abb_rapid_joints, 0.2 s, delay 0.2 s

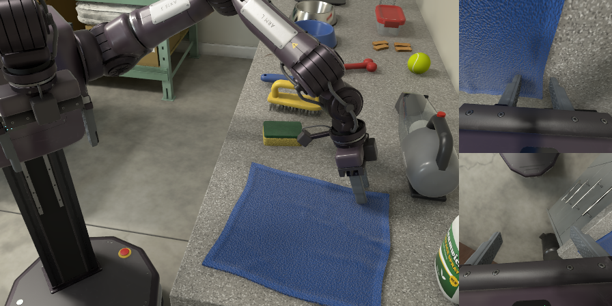R joints 146 10 -102 96 -84 55 173, 374 13 1111, 0 0 -100, 0 100 0, 110. L joints -41 132 16 75 -48 20 150, 595 538 926, 33 18 -92, -59 80 -6, 44. Torso joints 618. Camera 977 -54 1527, -65 44 -62, 55 83 1
T_ROB_R: MoveAbsJ [146.4,9.7,-102.5,95.7,-83.7,55.0,172.7], vmax, fine, tool0;
T_ROB_R: g_MoveTo 110.0;
T_ROB_L: MoveAbsJ [-41.1,131.7,16.3,75.3,-48.3,20.5,150.3], vmax, fine, tool0;
T_ROB_L: g_MoveTo 44.1;
Set_torso [617.8];

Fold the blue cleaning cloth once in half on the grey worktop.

T_ROB_R: MoveAbsJ [146.6,9.7,-102.4,95.7,-83.8,55.1,172.7], vmax, fine, tool0;
T_ROB_L: MoveAbsJ [-43.0,133.0,17.9,74.5,-47.7,21.3,151.4], vmax, fine, tool0;
T_ROB_L: g_MoveTo 7.2;
